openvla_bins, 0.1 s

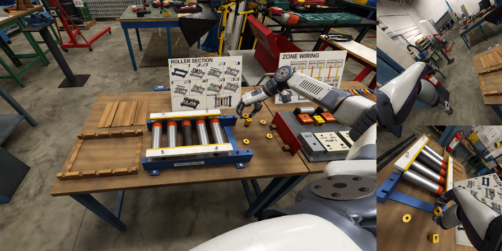R 270 -48 755, 0 69 73, -99 -9 8, 23, tips 15 28 124, 24 66 126, 6 66 126, -10 42 56, -22 42 51. L -530 54 185, -19 35 92, 41 88 -25, 96, tips 15 12 123, 21 -106 124, 4 -106 125, -13 -107 122, -28 -104 102. Base. Camera 655, 0 -69 -72

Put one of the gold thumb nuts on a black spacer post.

112 121 129 127 123 123 22 128 128 128 128 128 128 128 128 128 128 128 128 128 128 128 128 128 128 128 128 128 255 128 128 128 128 128 128 128 128 128 128 128 128 128 128 128 128 128 128
